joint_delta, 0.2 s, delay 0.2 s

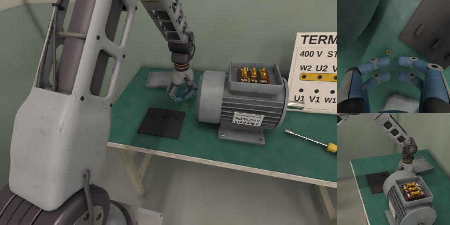R joints 8 40 98 1 41 -134, 890 -77 37, 0 1 -100, -58 82 1, 15, tips 18 -16 131, 18 16 131, -18 16 130, -18 -15 131. Torso joints 305. Base. Camera 275 -214 535, 70 23 -68, 25 -96 -7

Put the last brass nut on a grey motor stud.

R499512502489485509501t500500500i500500500m500500500r500500500 B500500500
